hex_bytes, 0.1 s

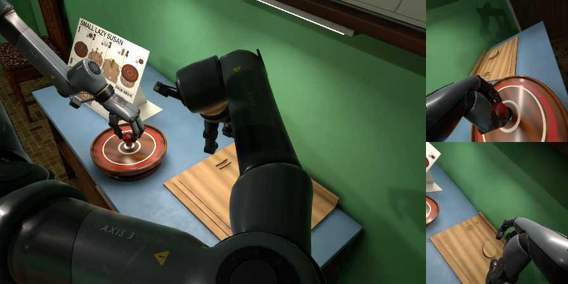R 39 462 540, 0 100 0, 55 0 83, 27, tips 17 17 108, 27 76 109, 6 44 75, -13 40 67. L -239 675 802, 1 100 0, -98 1 20, 25, tips 18 -25 124, 25 -67 124, 6 -66 124, -14 -43 56. Base. Camera 776, 3 65 76, 100 -4 0

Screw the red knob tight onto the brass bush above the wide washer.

800800800800800800B7B8008008008008008008008008008008008008088077FD7E67FCA9AE46800800800800800800800800800800800800800800800
